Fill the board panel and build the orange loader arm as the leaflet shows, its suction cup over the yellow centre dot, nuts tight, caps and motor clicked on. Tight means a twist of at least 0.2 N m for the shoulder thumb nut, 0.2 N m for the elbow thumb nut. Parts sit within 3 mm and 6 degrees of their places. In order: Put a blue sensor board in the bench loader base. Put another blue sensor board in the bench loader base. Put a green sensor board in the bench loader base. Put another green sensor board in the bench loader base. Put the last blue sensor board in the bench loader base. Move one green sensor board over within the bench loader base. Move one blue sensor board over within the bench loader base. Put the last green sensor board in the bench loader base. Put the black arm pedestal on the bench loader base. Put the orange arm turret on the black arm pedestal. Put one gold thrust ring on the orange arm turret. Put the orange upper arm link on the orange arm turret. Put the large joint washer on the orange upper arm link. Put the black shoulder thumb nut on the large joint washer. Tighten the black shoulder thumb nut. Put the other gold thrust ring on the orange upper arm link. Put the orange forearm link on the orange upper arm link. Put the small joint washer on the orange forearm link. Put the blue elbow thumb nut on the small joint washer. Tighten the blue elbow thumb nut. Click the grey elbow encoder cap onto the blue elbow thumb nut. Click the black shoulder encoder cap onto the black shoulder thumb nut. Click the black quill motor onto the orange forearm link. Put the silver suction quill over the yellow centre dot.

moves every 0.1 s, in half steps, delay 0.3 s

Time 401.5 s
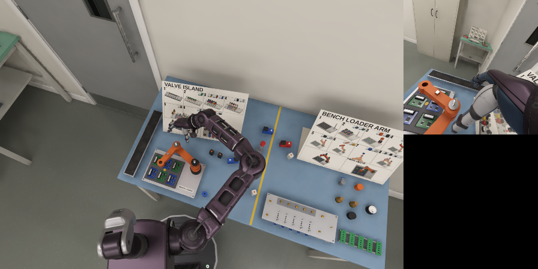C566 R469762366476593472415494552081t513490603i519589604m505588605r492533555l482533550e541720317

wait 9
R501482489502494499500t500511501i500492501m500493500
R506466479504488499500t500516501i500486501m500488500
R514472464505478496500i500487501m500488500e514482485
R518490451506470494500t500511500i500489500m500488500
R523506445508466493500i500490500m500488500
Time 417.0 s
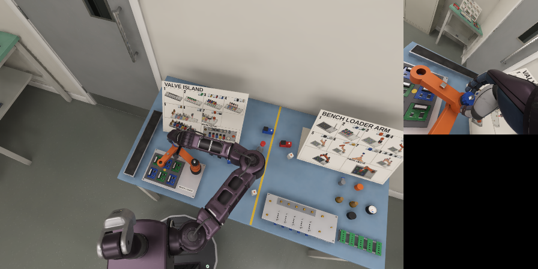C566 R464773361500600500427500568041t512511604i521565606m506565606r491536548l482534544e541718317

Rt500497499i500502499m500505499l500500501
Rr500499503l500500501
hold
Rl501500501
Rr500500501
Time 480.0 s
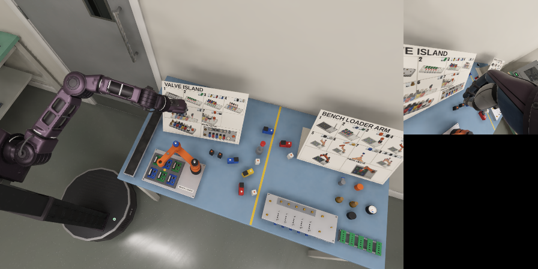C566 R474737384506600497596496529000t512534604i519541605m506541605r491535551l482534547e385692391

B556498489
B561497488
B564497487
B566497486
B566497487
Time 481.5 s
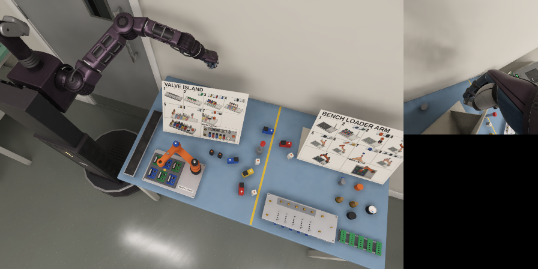C566 R508738446505600496598496517000t512534604i519541605m506541605r491535551l482534547e419692461

hold
hold
hold
hold
R495516516t500502499i500501500m500501500
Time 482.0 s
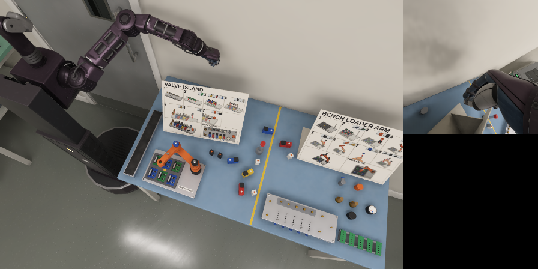C566 R509737447505600496599496517000t512534604i519541605m506541605r491535551l482534547e421692464

R493534531500498500500t500492501i502511502m501511501r500500501l500500501
R493554538t499481501i502518502m501520501r500500502l500499502
R495566533500498500500t500478500i501520500m499520500l500499503
R496570520500498500500i499517499m499516500r500500502
R496568507t501492499r500500502e506530505
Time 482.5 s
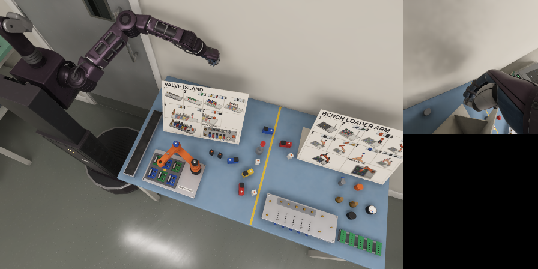C566 R508742451505600496598496517003t512531605i520547606m506547605r491535552l482534547e420694466

R496566499
R497562497
R498562499r500499501
R498564499
R498564499
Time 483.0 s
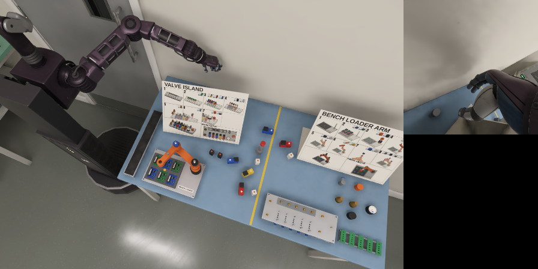C566 R508760455505600496598496518042t512512604i520567605m505567606r491535555l482533550e420703469

R498564499
R498564499e507540496
R498564499e508538493
R496564501
R496564499
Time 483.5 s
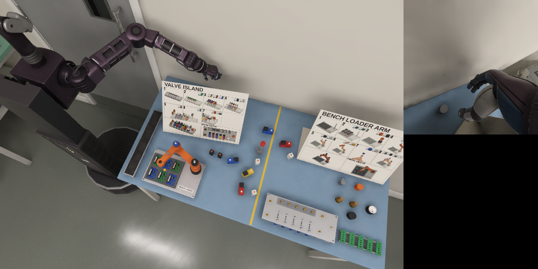C566 R508779455505600496598496518043t513512604i520567605m505567606r491534555l482533550e423715469

R498562499
R498560499
R498548499
R498532499e507518489
R496514499e506506494
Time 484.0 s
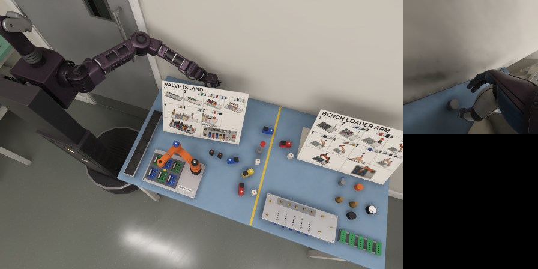C566 R508795455505600496598496518043t513512604i520567605m505567606r491534555l482533550e424727467

hold
R498498499
hold
hold
hold
hold
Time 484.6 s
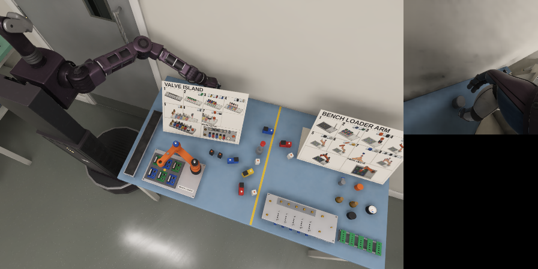C566 R508800455505600496598496518043t513512604i520567605m505567606r491534555l482533550e425729466

R505514496
R514532492
R514546490
R506548494
R499540498
R496526501
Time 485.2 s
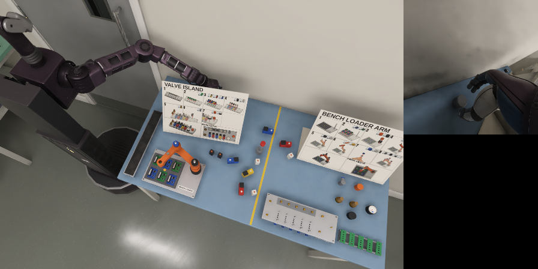C566 R510806454505600496598496518043t513512604i520567605m505567606r491534555l482533550e427734462

R498512499
hold
hold
hold
Rt500505500i500495500m500494500
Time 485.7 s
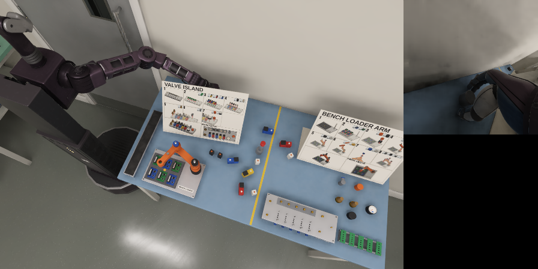C566 R511812453505600496598496518043t513512604i520567605m505567606r491534555l482533550e427739459

hold
Rt500505500i500495500m500494500
Rt500504500i500495500m500494500
Rt500504500i500495500m500494500
Rt500504500i500495500m500494500
Rt500504500i500495500m500494499
